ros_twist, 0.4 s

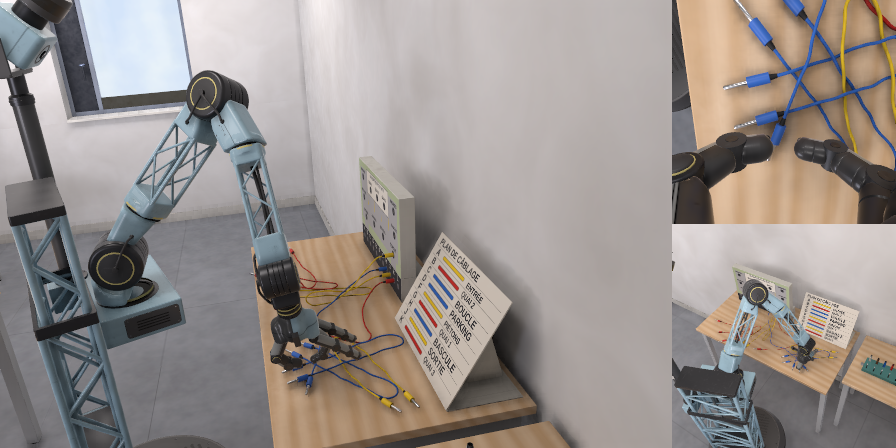R 394 -384 61, 21 9 -97, 91 -39 16, 19, tips 0 -23 158, 30 125 157, 0 20 160, -30 125 157. Base. Camera -82 -1439 888, 45 81 -37, 86 -51 -7

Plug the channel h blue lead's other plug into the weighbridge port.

twist: {linear: {x: -0.001, y: -0.008, z: -0.087}, angular: {x: 0.00, y: 0.00, z: -0.16}}
gripper: {position: 0.020}
thumb: {thumb_x: 0.000, thumb_y: 0.000, thumb_z: 0.000}
index: {index_x: 0.000, index_y: 0.000, index_z: 0.000}
middle: {middle_x: 0.000, middle_y: 0.000, middle_z: 0.000}
ring: {ring_x: 0.000, ring_y: 0.000, ring_z: 0.000}
cmd_vel: {linear: {x: 0.000, y: 0.000}, angular: {z: 0.000}}
